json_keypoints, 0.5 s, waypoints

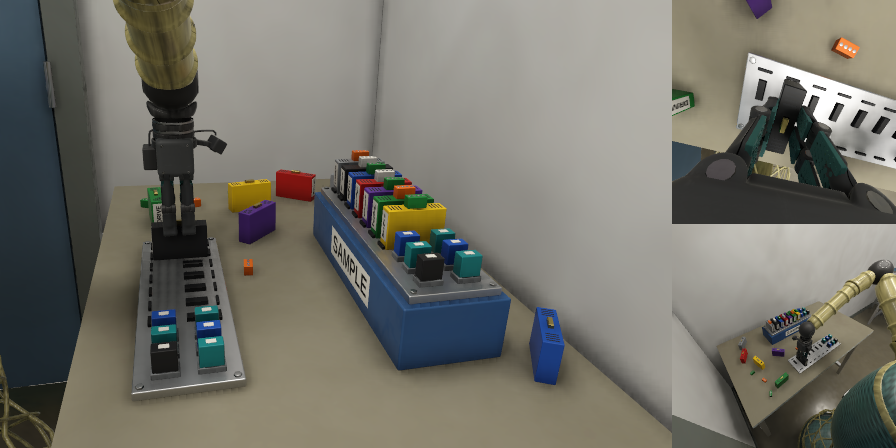R 519 -23 77, 0 0 -100, 3 -100 0, 25. Base. Camera 542 -950 435, 24 90 -37, 97 -24 5
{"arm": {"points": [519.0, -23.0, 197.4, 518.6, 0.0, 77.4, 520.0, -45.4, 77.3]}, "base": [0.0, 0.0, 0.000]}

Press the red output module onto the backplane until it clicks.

{"arm": {"points": [518.9, -23.6, 196.8, 518.2, 4.5, 76.9, 520.0, -51.0, 76.7]}, "base": [0.0, 0.1, 0.000]}
